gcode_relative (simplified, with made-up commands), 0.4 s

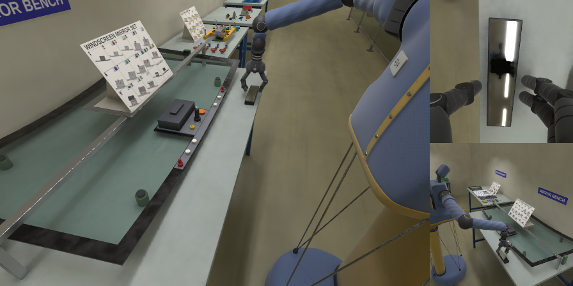R 503 -806 57, 1 0 -100, 100 -6 1, 65, tips 0 -45 176, 15 43 178, -15 42 178. Base. Camera 444 540 701, 17 -76 -63, -98 -22 0

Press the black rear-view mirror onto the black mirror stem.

G91 G1 X-0.3 Y2.4 Z-23.5 A0.0 B0.5 C-0.1 S65.4
